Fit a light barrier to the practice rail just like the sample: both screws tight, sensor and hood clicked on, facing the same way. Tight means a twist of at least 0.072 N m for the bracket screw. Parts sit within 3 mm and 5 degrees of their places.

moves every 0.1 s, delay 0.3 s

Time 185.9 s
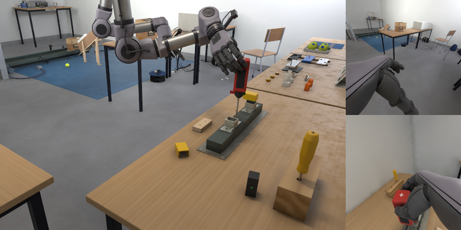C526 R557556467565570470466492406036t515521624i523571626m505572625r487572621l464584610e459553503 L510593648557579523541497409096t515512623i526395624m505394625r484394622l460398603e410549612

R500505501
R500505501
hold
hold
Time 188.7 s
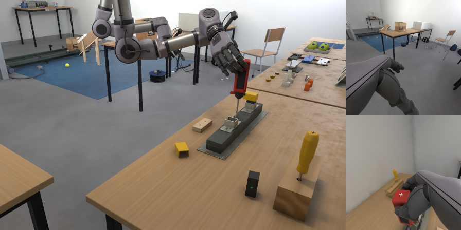C526 R558557467565570470466492406036t516521624i523572626m505572625r487572621l464584610e459553503 L510593648557579523541497409096t515512623i526395624m505394625r484394622l460398603e410549612

hold
hold
hold
hold
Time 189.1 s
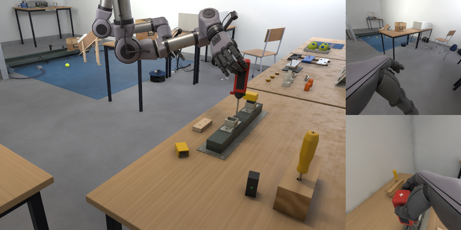C526 R557557467565570470466492406036t515521624i523572626m505572625r487572621l464584610e458553503 L510593648557579523541497409096t515512623i526395624m505394625r484394622l460398603e410549612

hold
hold
hold
hold
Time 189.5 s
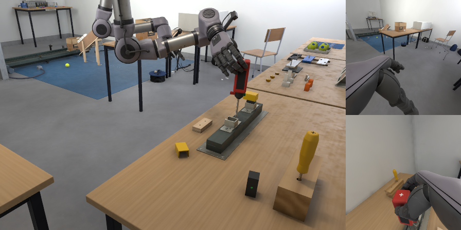C526 R557557467565570470466492406036t515521624i523572626m505572625r487572621l464584610e458553503 L510593648557579523541497409096t515512623i526395624m505394625r484394622l460398603e410549612

hold
hold
R499505501
hold
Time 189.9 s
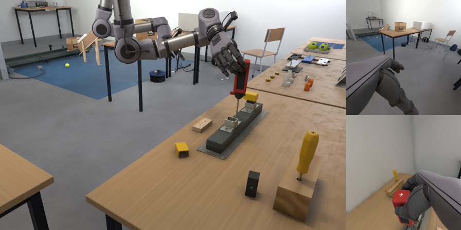C526 R557557467565570470466492406036t515521624i523572626m505572625r487572621l464584610e458553503 L510593648557579523541497409096t515512623i526395624m505394625r484394622l460398603e410549612

hold
hold
hold
hold
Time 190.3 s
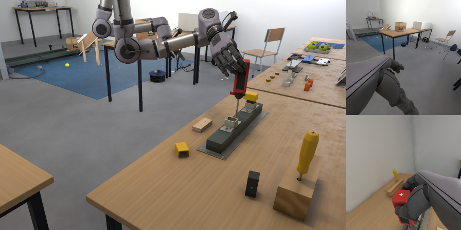C526 R557557467565570470466492406036t515521624i523572626m505572625r487572621l464584610e458553503 L510593648557579523541497409096t515512623i526395624m505394625r484394622l460398603e410549612

hold
hold
R500504500
R500504500500500501500
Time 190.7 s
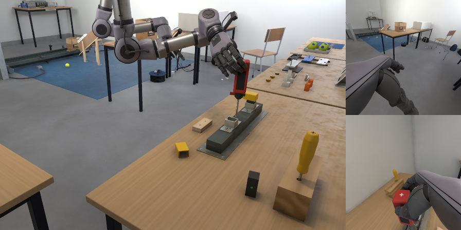C526 R557557467565570471466492406036t515521624i523572626m505572625r487573621l464584610e458553503 L510593648557579523541497409096t515512623i526395624m505394625r484394622l460398603e410549612

hold
R499505500
hold
Rt508537487m500485495
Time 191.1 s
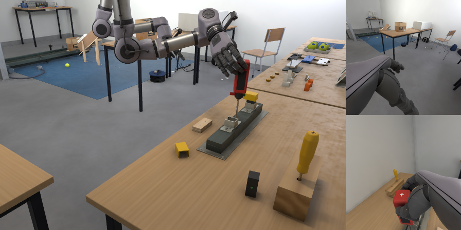C526 R558557467566570471467492406036t513521624i523572626m505573626r487574622l464584610e458553503 L510593648557579523541497409096t515512623i526395624m505394625r484394622l460398603e410549612

hold
hold
R499503500499499501500
R498502500499497501500t509537487r500493498
R498501499500496500500
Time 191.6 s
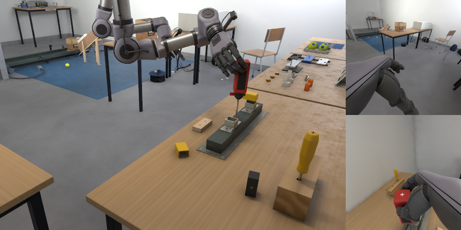C526 R558557468566570472468493405036t511522624i523572626m505574626r487575622l464584610e458553502 L510593648557579523541497409096t515512623i526395624m505394625r484394622l460398603e410549612

R499500499500495500500
R499499500499497500500
R500498500499499500500
R500494500t508537487m500486495r500495500
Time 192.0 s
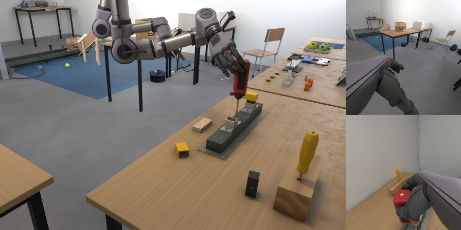C526 R557557468567570477474493404036t513522624i523572626m505574626r487574621l464584610e455553501 L510593649557579523541497409096t515512623i526395624m505394625r484394622l460398603e410549612

R500490499
R501489499
Rt508538486r500494499
hold
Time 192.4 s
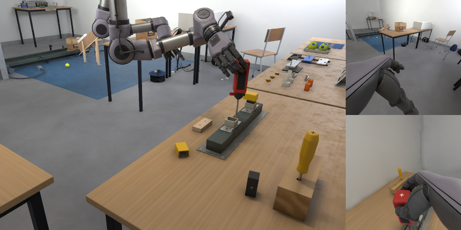C526 R557557468568571479478492403036t514521624i523572626m505573626r487573621l464584610e454553500 L510593649557579523541497409096t515512623i526395624m505394625r484394622l460398603e410549612

Rt503538486m500488496r500496499
hold
hold
R496481495500501501500
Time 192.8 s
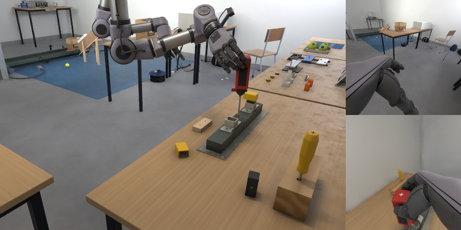C526 R557554468568570479478492403036t518521624i523572626m505571625r487571622l464584610e455553500 L510593649557579523541497409096t515512623i526395624m505394625r484394622l460398603e410549612

R491465487499502501500
R484471475498503501500
R477490466498505502500
R478512469498505502500
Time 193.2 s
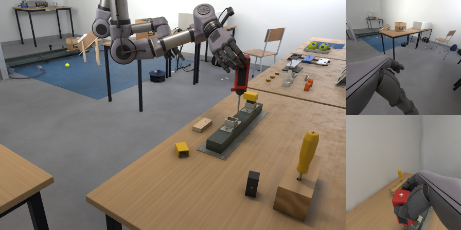C526 R556552467567570478477492403036t517520624i523571626m505571625r487571621l464584610e456553499 L510593649557579523541497409096t515512623i526395624m505394625r484394622l460398603e410549612

R486528480498503501500
R493524492
R497512497500501501500t502539486
R501504499
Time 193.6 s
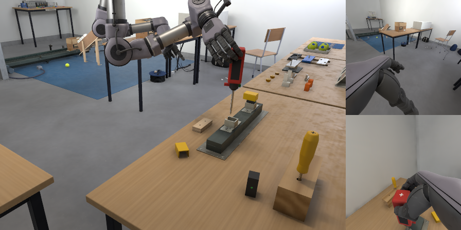C526 R548547454565571472472489405036t517520624i523571626m505571625r487571621l464584610e452552483 L510594648557579523541496409096t515512623i526395624m505394625r484394622l460398603e410549612

R501502500
hold
hold
hold
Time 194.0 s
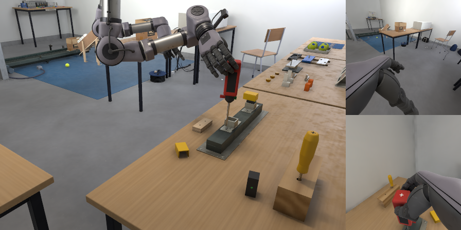C526 R546554452563572471470488405036t515520624i523571625m505572625r487572622l464584610e448551481 L510593649557579523541497409096t515512623i526395624m505394625r484394622l460398603e410549612

R501501500502502499500
R501503500504504498500
R501503500
R500503499
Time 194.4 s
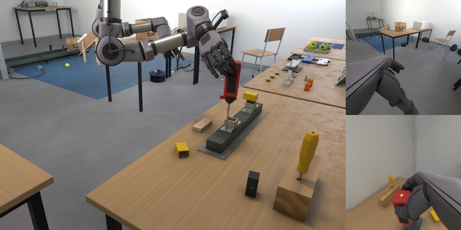C526 R546554452563572471470488405036t515520624i523571625m505572625r487572622l464584610e448551481 L510593649557579523541497409096t515512623i526395624m505394625r484394622l460398603e410549612

R500504499
R500503500
R500504501
R499505500
